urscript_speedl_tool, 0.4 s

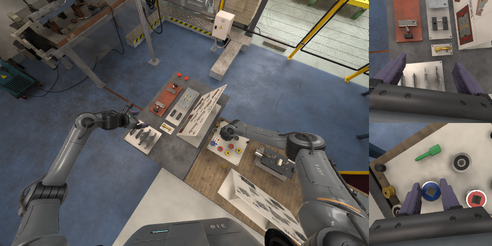R 323 900 261, 33 91 26, 62 0 -78, 39. L -257 681 289, 38 84 40, 69 3 -72, 94. Camera 930, 0 93 36, 100 0 0

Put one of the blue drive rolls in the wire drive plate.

speedl(in_tool([0.108, 0.134, -0.109, -0.09, -0.01, 0.18]), a=5) # right
rq_move(255) # right
speedl(in_tool([0.000, 0.000, 0.000, 0.00, 0.00, 0.00]), a=5) # left
rq_move(0) # left
